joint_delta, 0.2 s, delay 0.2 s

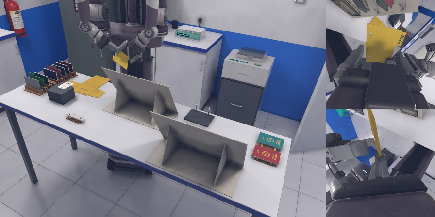R joints 1 8 39 130 72 49 107, 232 -33 303, -18 72 -67, -6 -69 -72, 2. L joints -2 -3 55 118 78 46 -58, 267 23 289, -6 -70 -71, 26 -69 67, 94. Torso joints 855. Base. Camera 1700 409 915, -82 -8 -56, -12 99 3

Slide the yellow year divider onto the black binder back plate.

R500500500500500500499498 L493515552466560522438500 B500500500
